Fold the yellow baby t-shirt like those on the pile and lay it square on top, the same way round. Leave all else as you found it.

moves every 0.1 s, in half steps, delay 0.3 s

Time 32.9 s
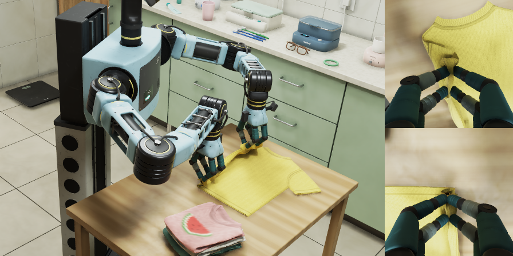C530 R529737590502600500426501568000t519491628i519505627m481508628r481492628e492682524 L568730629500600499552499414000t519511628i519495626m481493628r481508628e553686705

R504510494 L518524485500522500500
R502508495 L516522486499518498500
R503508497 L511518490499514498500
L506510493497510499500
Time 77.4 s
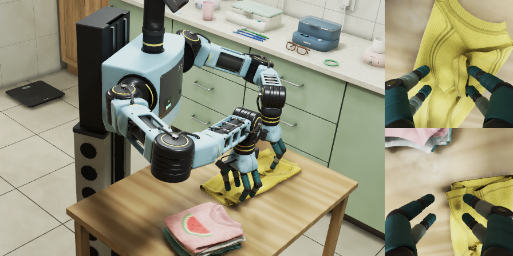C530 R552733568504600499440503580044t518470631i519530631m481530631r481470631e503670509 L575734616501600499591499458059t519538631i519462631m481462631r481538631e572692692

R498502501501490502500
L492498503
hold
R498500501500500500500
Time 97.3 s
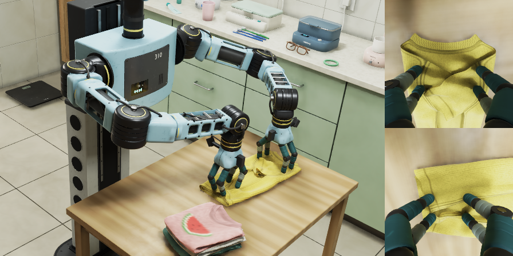C530 R544740585500600498574501567044t519470631i519530631m481530631r481470631e476675550 L586738621501600500569499428083t519550631i519450631m481450631r481550631e575688698

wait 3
R498500501 L498500501
hold
R498502501 L498502501
hold
R498502501 L498502501
R498502501
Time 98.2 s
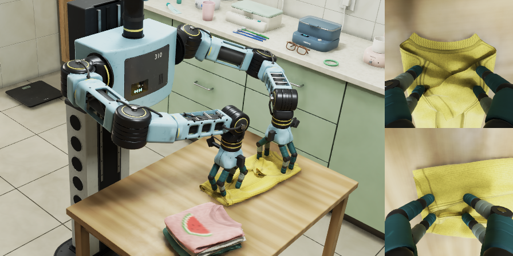C530 R544740585500600498574501567044t519470631i519530631m481530631r481470631e476675550 L586739621501600500569499428083t519550631i519450631m481450631r481550631e574688698

L498502501
R496502499
R496502499 L498502501
R497502499 L496502501500498500500
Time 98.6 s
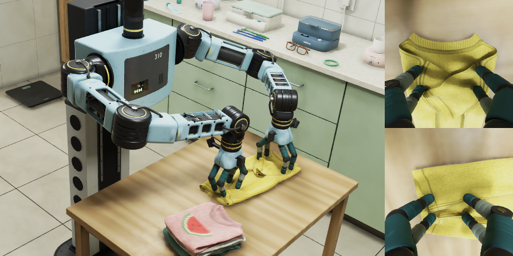C530 R544741585500600498574501567044t519470631i519530631m481530631r481470631e476675550 L586739621501600500569499428083t519550631i519450631m481450631r481550631e574688698

R501502497502496499500 L496502506498494501500
R505502496502492499500 L493502511498490501500
R506502493500488500500 L488502515498486501500
R504500494500486500500 L483502517501486502500
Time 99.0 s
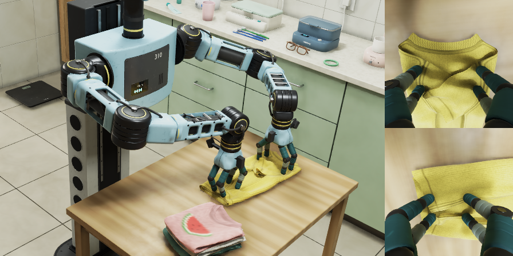C530 R544741585500600498574501567044t519470631i519530631m481530631r481470631e476675550 L586739621501600500569499428084t519550631i519450631m481450631r481550631e574689698

R504500492500482500500 L478500516501482502500
R505500492500480500500 L476500517500482500500m500499500
R505502492500480500500 L475500518500478500500i500499500
R506502493500478500500 L471502519500478500500
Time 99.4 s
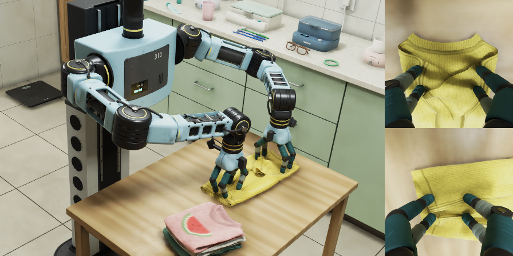C530 R545741584500600499569501572044t519470631i519530631m481530631r481470631e477676551 L584740624501600499575499433084t519550631i519450631m481450631r481550631e574689701

R508500493499478498500t500499501i500501500r500499500 L469502520503476501500i500499499
R508500493499476498500 L468502518502478499500
R507500491499476498500 L468500516500476500500
R507502491500476500500 L469500515500476500500i500499500
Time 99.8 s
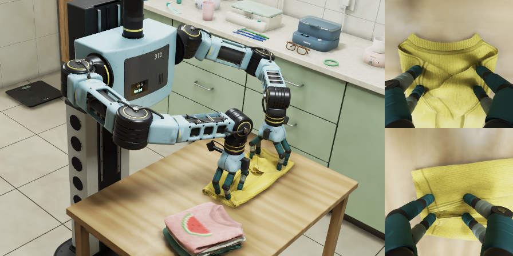C530 R546741582500600499560501580044t519470631i519530631m481530631r481470631e477676551 L580740627501600499582498443084t519550631i519450631m481450631r481550631e574689704

R508502493500478500500 L469500514501478502500
R509500495499478498500t500499500 L469502514501480502500
R507500495499480498500 L470502511501482502500t499500500
R507500495499482498500 L474500510500482500500
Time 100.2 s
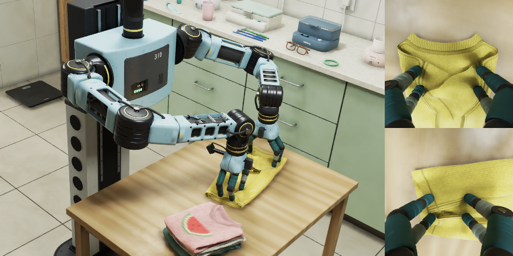C530 R548741581500600499547501588045t519470632i519531631m481530631r481469631e478676552 L575740630501600499590499457085t519550631i519449631m481450631r481551631e573689707

R505500496499484498500i500499500 L477500506500484500500m500499499
R505500496499488498500t500500499 L479500506500486500500
R501500497500492500500
Li500500501m500499500r500499500
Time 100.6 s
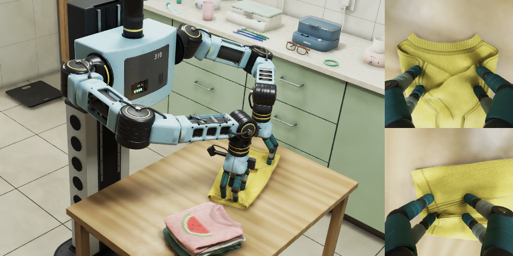C530 R549741580500600499538501593046t519469631i519531631m481530631r481469631e479676553 L571740632501600499594499466085t518551631i519449631m481450631r481551631e573690709

L496500499t501499501
Rr500501500
hold
Rt500499501
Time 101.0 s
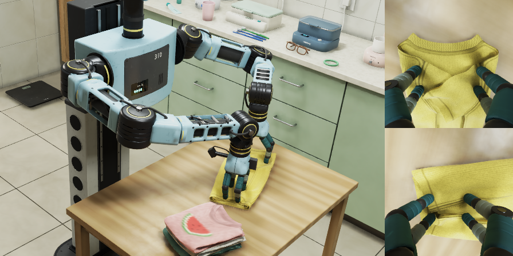C530 R550741580500600499533501594045t519469630i519531631m481530631r481469631e479676553 L569740633501600499595499470085t518551631i519450631m481449631r481550631e572690709

R500500500499498498500 Lt500499500
R500502500499494498500 L492502501500496500500i500503500m500506501r500495501
R501502497499490498500 L485500501500492500500t500495500i500509501m500512501r500489501
R503500497499488498500t499500500i500499501 L480500503500488500500t500494500i500511501m500513501r500488501
R505500496500486500500 L478502504500486500500i500507500m500509500r500491500
R506502498500484500500 L474502503500484500500t500496500
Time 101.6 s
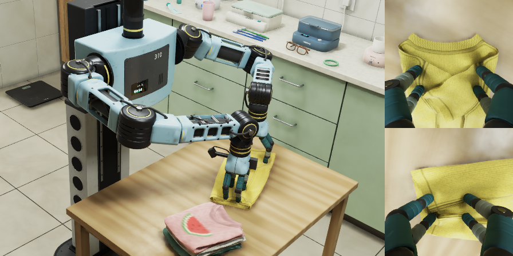C530 R550741580501600498531501595045t519469631i519531631m481530631r481470631e479676553 L568740633501600500596499472080t519549632i519452632m481453631r481547632e572690709

R506502498500482500500 L472502504500484500500t500497499i500502499
R505502496499482498500 L469500503500482500500t500497500m500502500r500497500
R507500495499480498500t501500500 L467500503500480500500t500497500
R507500495499478498500i500500499 L465500502500478500500t500497500i500501500
